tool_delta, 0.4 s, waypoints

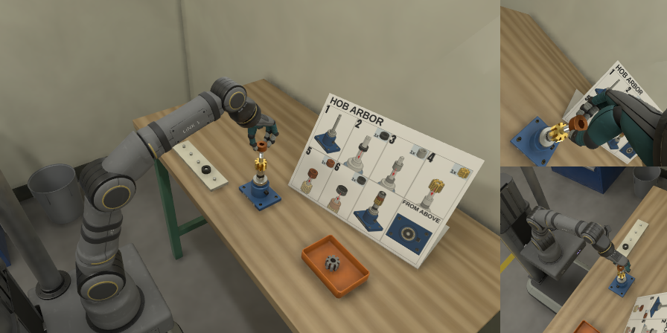R 37 591 783, 0 100 0, 82 0 57, 23, tips 13 21 104, 20 56 105, 5 57 105. Base. Camera 781, 1 65 76, 100 -1 0

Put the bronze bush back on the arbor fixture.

R500499506500500500486t501511497i499495499m500494498
